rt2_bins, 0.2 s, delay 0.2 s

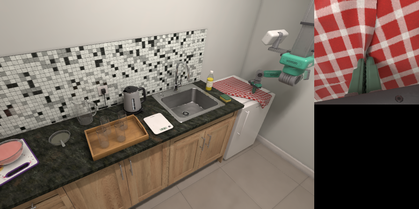R 335 -182 864, -1 0 -100, 98 -21 -1, 2. Base. Camera -566 1566 1837, 72 -41 -57, -50 -87 -1

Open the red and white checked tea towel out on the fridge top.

0 128 128 128 128 128 128 253 128 128 128
